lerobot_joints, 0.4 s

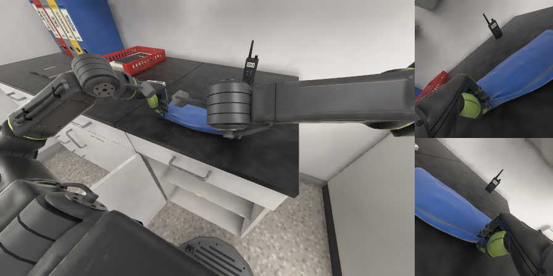R joints 116 1 -92 108 -114 93 -75, 414 105 911, 21 1 -98, 98 4 21, 0, tips 15 34 125, 24 49 125, 3 50 126, -12 47 121, -27 72 109. L joints 13 81 16 133 70 -81 42, 406 354 913, 21 0 -98, -98 -4 -21, 2, tips 16 -35 125, 21 -52 126, 4 -52 126, -12 -47 122, -27 -49 110. Torso joints 223. Camera 95 37 1194, 64 30 -71, 42 -91 0
{"right_j1.pos": 115.9, "right_j2.pos": 1.0, "right_j3.pos": -92.2, "right_j4.pos": 108.1, "right_j5.pos": -113.7, "right_j6.pos": 93.0, "right_j7.pos": -74.6, "right_grip.pos": 0, "right_thumb_x.pos": 15.4, "right_thumb_y.pos": 34.3, "right_thumb_z.pos": 124.9, "right_index_x.pos": 23.9, "right_index_y.pos": 49.1, "right_index_z.pos": 125.4, "right_middle_x.pos": 3.5, "right_middle_y.pos": 49.6, "right_middle_z.pos": 125.6, "right_ring_x.pos": -12.4, "right_ring_y.pos": 46.7, "right_ring_z.pos": 121.5, "right_little_x.pos": -27.2, "right_little_y.pos": 72.0, "right_little_z.pos": 109.2, "left_j1.pos": 13.3, "left_j2.pos": 81.3, "left_j3.pos": 16.1, "left_j4.pos": 132.6, "left_j5.pos": 69.8, "left_j6.pos": -81.2, "left_j7.pos": 42.0, "left_grip.pos": 2, "left_thumb_x.pos": 15.6, "left_thumb_y.pos": -35.3, "left_thumb_z.pos": 125.2, "left_index_x.pos": 20.5, "left_index_y.pos": -52.2, "left_index_z.pos": 126.2, "left_middle_x.pos": 3.7, "left_middle_y.pos": -51.7, "left_middle_z.pos": 126.3, "left_ring_x.pos": -12.4, "left_ring_y.pos": -47.1, "left_ring_z.pos": 121.9, "left_little_x.pos": -27.2, "left_little_y.pos": -48.8, "left_little_z.pos": 109.5, "t1.pos": 222.9}

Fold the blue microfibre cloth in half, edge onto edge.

{"right_j1.pos": 115.8, "right_j2.pos": 0.9, "right_j3.pos": -92.3, "right_j4.pos": 108.8, "right_j5.pos": -113.7, "right_j6.pos": 93.2, "right_j7.pos": -74.0, "right_grip.pos": 14, "right_thumb_x.pos": 14.9, "right_thumb_y.pos": 30.9, "right_thumb_z.pos": 124.6, "right_index_x.pos": 21.5, "right_index_y.pos": 63.7, "right_index_z.pos": 126.7, "right_middle_x.pos": 3.9, "right_middle_y.pos": 61.9, "right_middle_z.pos": 125.3, "right_ring_x.pos": -12.6, "right_ring_y.pos": 60.3, "right_ring_z.pos": 121.6, "right_little_x.pos": -27.3, "right_little_y.pos": 64.7, "right_little_z.pos": 109.2, "left_j1.pos": 11.3, "left_j2.pos": 79.4, "left_j3.pos": 18.8, "left_j4.pos": 133.2, "left_j5.pos": 69.3, "left_j6.pos": -83.3, "left_j7.pos": 41.0, "left_grip.pos": 15, "left_thumb_x.pos": 14.7, "left_thumb_y.pos": -30.6, "left_thumb_z.pos": 123.9, "left_index_x.pos": 21.3, "left_index_y.pos": -63.2, "left_index_z.pos": 126.4, "left_middle_x.pos": 3.9, "left_middle_y.pos": -62.3, "left_middle_z.pos": 125.0, "left_ring_x.pos": -12.4, "left_ring_y.pos": -59.4, "left_ring_z.pos": 121.8, "left_little_x.pos": -27.9, "left_little_y.pos": -66.1, "left_little_z.pos": 109.4, "t1.pos": 223.8}
